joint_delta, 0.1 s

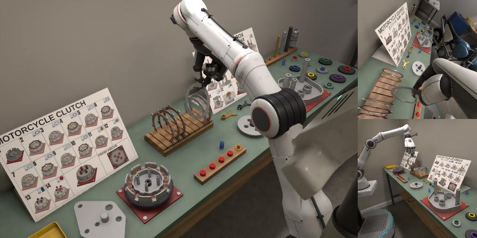R joints -10 29 50 -67 124 44, 688 44 1117, -4 24 -97, 15 -96 -24, 0, tips 21 59 175, 24 76 177, 9 62 90, -14 59 80, -31 59 73. Torso joints 415. Base. Camera -196 434 1727, 74 -25 -63, -33 -95 -1

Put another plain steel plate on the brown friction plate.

R528436586599493502501t504528488i505472486m500501499r499501499l501500500 B500500500
